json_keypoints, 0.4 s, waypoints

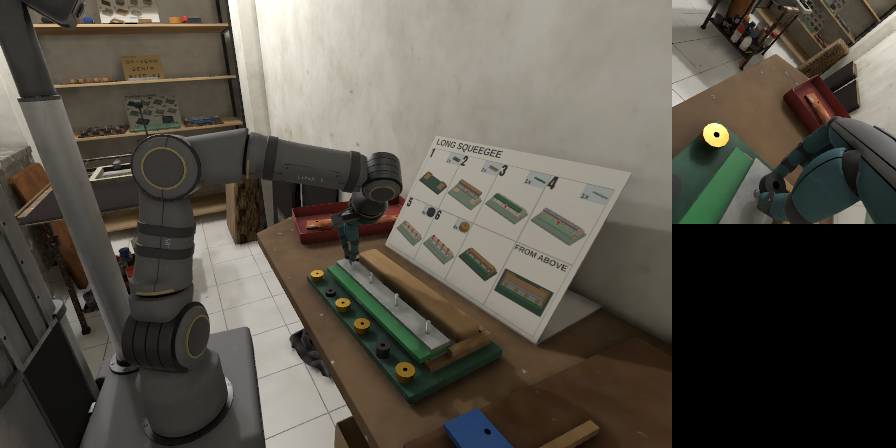R 399 108 931, 0 1 -100, -10 99 1, 8, tips 12 25 104, 13 53 105, 5 37 53. Base. Camera 204 -505 1280, 24 88 -40, 96 -29 -5
{"arm": {"points": [399.5, 106.3, 1050.5, 400.9, 94.2, 930.3, 398.0, 121.7, 930.7], "thumb": [12.5, 24.5, 104.2], "index": [12.8, 52.7, 105.0], "middle": [5.4, 36.9, 53.2]}, "base": [0.0, 0.0, 0.000]}

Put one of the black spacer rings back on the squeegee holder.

{"arm": {"points": [399.9, 105.6, 1035.6, 400.7, 97.3, 915.5, 398.8, 117.2, 915.7], "thumb": [13.9, 33.7, 101.4], "index": [14.1, 44.8, 102.5], "middle": [5.3, 36.9, 53.9]}, "base": [-0.3, -0.1, 0.000]}
